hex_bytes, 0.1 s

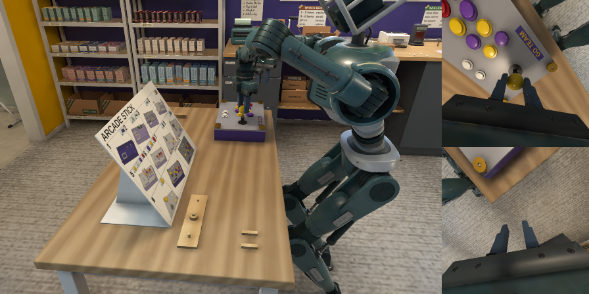R 208 450 1472, 0 100 0, -88 0 47, 29. L 89 455 1128, -1 100 0, 49 0 -87, 32. Base. Camera 572, 0 49 87, 100 0 0

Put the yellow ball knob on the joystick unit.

800800800800800800BC18017FF81E800800800FF6800800800
